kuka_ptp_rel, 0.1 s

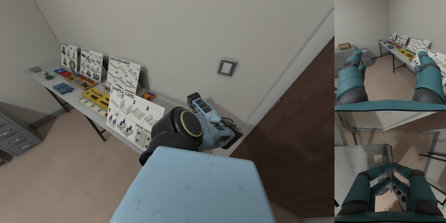R joints -53 24 68 84 -139 102 -40, -87 -613 19, -39 17 -90, -83 36 43, 0, tips 19 -4 127, 19 8 130, -19 8 131, -19 -4 129. L joints 35 82 -9 134 -73 27 -96, 454 139 517, 62 -78 -7, -78 -62 -6, 112, tips 19 66 131, 19 -66 131, -19 -66 131, -19 66 131. Torso joints 757. Base. Head -80 44. Camera 66 -82 641, 13 -71 -70, -98 -18 0

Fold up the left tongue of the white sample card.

R: PTP_REL {A1 0.30, A2 -3.94, A3 3.47, A4 0.90, A5 4.11, A6 -3.86, A7 -4.24}
R: GRIP(0.2)
R: SET_ring({ring_x 0.0, ring_y -1.2, ring_z 1.4})
L: PTP_REL {A1 0.17, A2 -0.10, A3 -0.14, A4 0.00, A5 -0.16, A6 0.08, A7 0.12}
